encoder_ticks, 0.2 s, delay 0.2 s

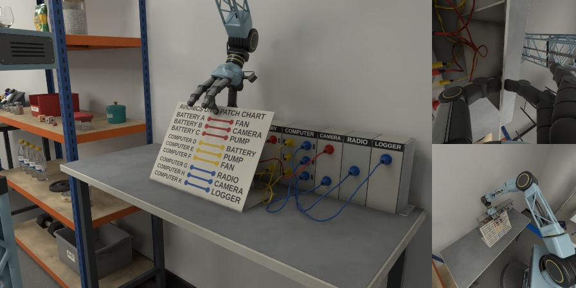R joints 54 64 34 82 146 -77 14, 587 -362 240, -46 20 -87, -79 35 50, 0, tips 0 -15 158, 30 95 176, 0 8 160, -30 96 176. Torso joints 791. Base. Camera -469 -713 412, 92 31 -24, 32 -95 -1
2658,2778,2440,2979,3713,1177,2212,0,0,-15,158,30,95,176,0,8,160,-30,96,176,791,0,0,2048

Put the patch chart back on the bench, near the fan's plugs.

2659,2777,2440,2981,3713,1180,2213,24,0,-28,159,30,114,165,0,23,160,-30,113,166,791,0,0,2048
